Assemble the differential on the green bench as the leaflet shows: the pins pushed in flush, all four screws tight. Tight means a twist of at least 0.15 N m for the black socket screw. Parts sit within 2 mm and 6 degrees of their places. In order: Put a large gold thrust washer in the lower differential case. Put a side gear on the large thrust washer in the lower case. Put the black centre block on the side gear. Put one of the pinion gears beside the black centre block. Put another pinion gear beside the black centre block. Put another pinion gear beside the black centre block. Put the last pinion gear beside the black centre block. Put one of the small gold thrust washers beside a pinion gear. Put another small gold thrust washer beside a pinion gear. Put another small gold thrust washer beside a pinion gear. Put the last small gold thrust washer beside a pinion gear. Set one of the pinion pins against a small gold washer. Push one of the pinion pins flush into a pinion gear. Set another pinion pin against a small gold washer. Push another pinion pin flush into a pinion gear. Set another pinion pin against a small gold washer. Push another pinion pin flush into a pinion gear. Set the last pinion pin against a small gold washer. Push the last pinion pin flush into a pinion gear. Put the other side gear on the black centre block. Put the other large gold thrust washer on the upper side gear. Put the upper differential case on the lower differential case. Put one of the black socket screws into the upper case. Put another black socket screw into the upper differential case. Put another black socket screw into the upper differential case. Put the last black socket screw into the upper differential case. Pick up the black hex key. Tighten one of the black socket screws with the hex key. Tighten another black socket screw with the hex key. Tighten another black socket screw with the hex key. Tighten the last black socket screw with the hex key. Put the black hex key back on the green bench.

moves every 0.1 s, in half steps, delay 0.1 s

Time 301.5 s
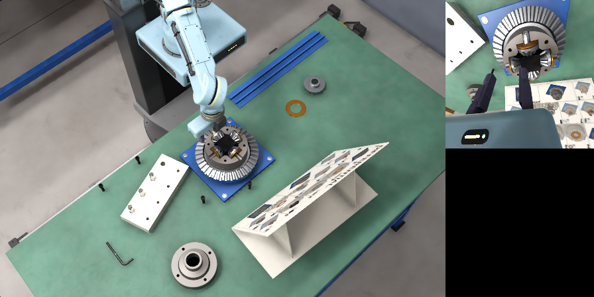C560 R477823447500600500575500566044e449742518

R500500500500500500496
hold
B500499500
B500491500
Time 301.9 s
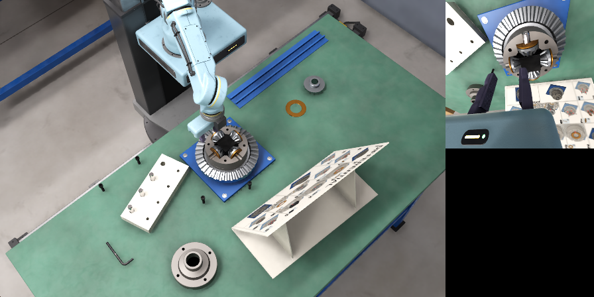C560 R477823447500600500575500566040e449742518

B500477500
B500463500
B500452499
B500448499
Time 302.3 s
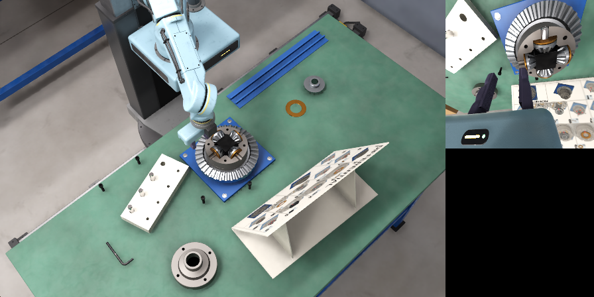C560 R466823438500600500576500566040e438742508

B500451500
B500459500
B500473500
B500488500
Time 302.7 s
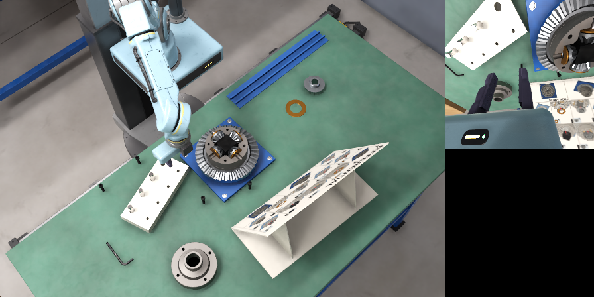C560 R453823426500600500576500566040e426742498

hold
hold
hold
hold
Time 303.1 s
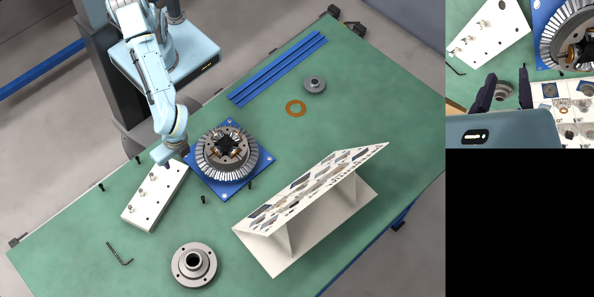C560 R452823425500600500576500566040e424742496

hold
R498502500502500502500
R494504500506500504503
R492506501507500509503
R490506501509498511503
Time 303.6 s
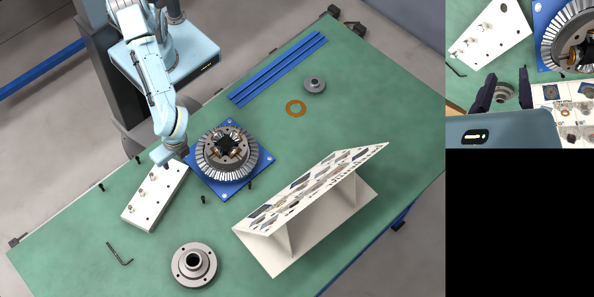C560 R451824425496600503576501565043e425743494

R490506503513498513495
R486510503517498515493
R482510503519498517500
R480510503521498519500
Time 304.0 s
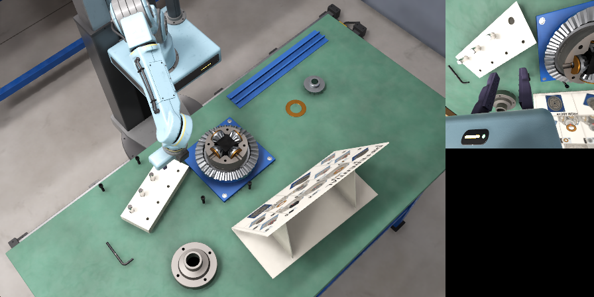C560 R448826426485598515574501567036e428747490

R478512502521498521500
R480514503521498521500
R478512502521498521500
R478510502523498522496
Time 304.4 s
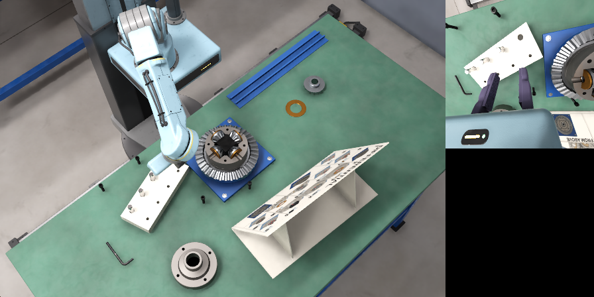C560 R444828427472592528573502568036e431751485

R478510502523498522500
R480510503523498522496
R480510503521498521500
R478510502521498521500
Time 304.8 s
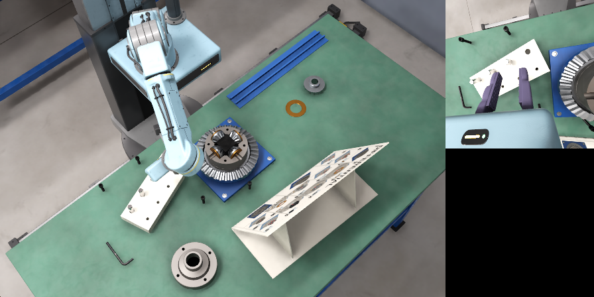C560 R439830427457580542572502569031e436759479

R478510502523498522500
R478510500523496522497
R480510501523496520500
R480508503521498519500
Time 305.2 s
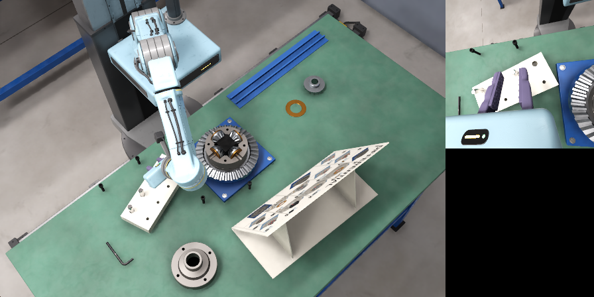C560 R434832428445564553570502571028e442767473

R480508501521498521500
R482510501521498519500
R486524501515498515500
R490536501509498511503
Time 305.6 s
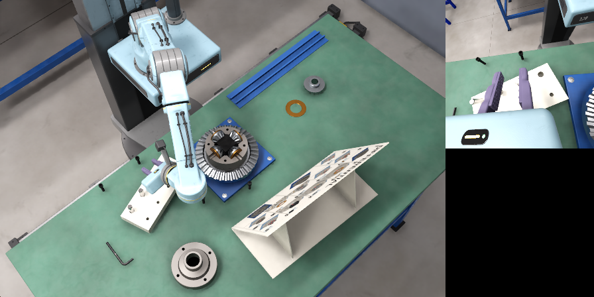C560 R429836428435545562569501572028e449777469

R496538502506500504503
R498532500502500502496
R500524500e491512491
R502520500
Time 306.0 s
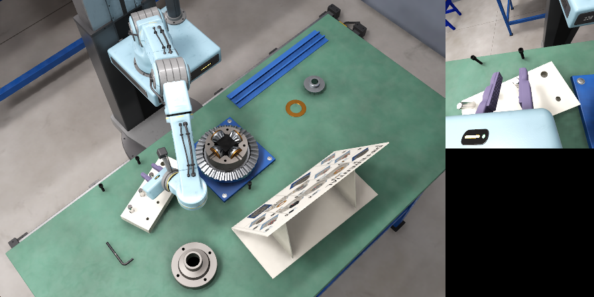C560 R429843428434542562569501572026e449782466

hold
R500504500
hold
hold
hold
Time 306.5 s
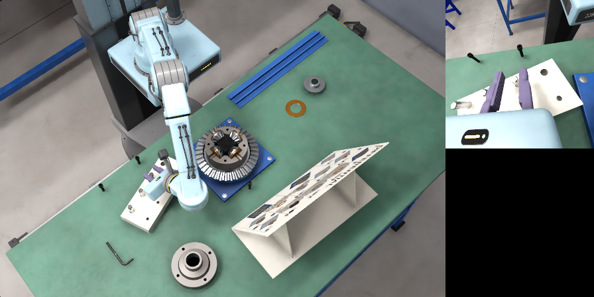C560 R429844428434542562569501572026e448783466

R500506500
R500512498
R498514498
R498512498
R500512498
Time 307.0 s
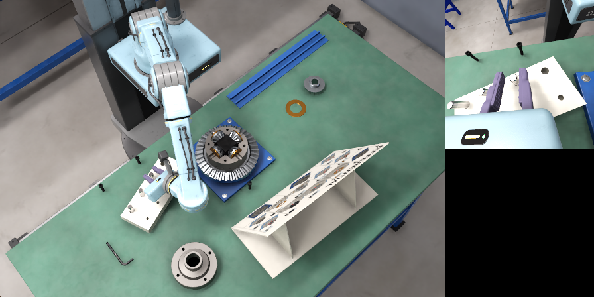C560 R429847428434542562569501572026e448784465

R500512498
R500512500
R500514502500500500493
R500510500
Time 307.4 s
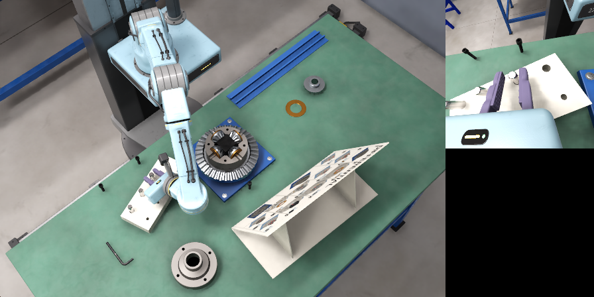C560 R429849428434542562569501572026e448786464

R498504498
R498502496
hold
hold
